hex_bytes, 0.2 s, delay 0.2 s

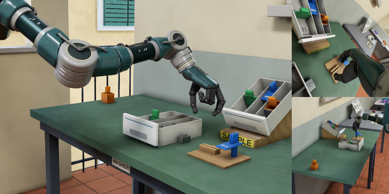R 186 269 1131, 2 100 0, 93 -2 -37, 45, tips 15 17 124, 24 77 125, 7 77 125, -10 40 66, -21 39 60. Base. Camera 395, 0 20 98, 100 -2 0

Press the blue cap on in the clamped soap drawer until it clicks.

79494B82180C7FD9C588E800800800800800800800800800800800800800800800800800800
